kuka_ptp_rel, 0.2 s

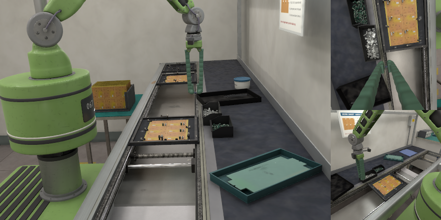R joints -24 44 95 -1 42 114, 618 239 110, -1 -1 -100, -100 0 1, 11. Torso joints 5. Camera 627 -1291 479, -9 95 -29, 99 8 -7

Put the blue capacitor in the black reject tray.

PTP_REL {A1 -2.18, A2 4.53, A3 -8.94, A4 0.00, A5 4.41, A6 2.18}
GRIP(8.3)
